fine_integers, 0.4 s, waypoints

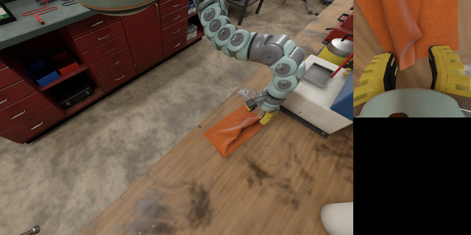R 513 -308 38, 0 -1 -100, -51 86 0, 45. Camera 201 -629 522, -1 52 -85, 100 2 0
51303,-30829,3811,8229,-30265,94,4482

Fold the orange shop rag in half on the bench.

52351,-29603,4424,5866,-30840,282,2874
